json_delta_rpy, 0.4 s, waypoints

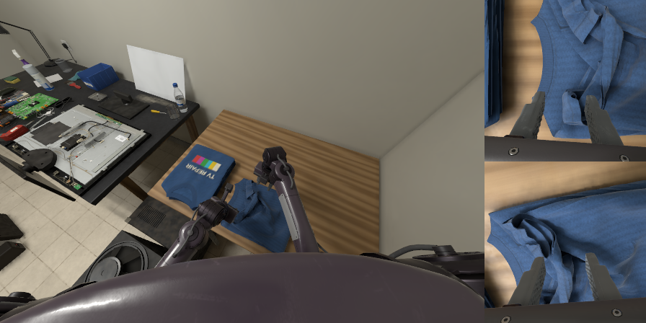R 466 -137 132, -3 8 -100, -61 -79 -4, 44. L 377 25 125, 39 -23 -89, -60 -80 -6, 44. Base. Head -5 54. Camera 126 -6 802, 58 -5 -81, -9 -100 0

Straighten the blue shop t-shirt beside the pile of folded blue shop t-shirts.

{"right": {"position": {"x": 6.8, "y": 15.7, "z": -14.0}, "rotation": {"roll": -0.6, "pitch": 2.8, "yaw": 5.3}}, "left": {"position": {"x": -43.4, "y": -36.9, "z": -14.0}, "rotation": {"roll": -0.7, "pitch": 3.8, "yaw": 4.8}}}
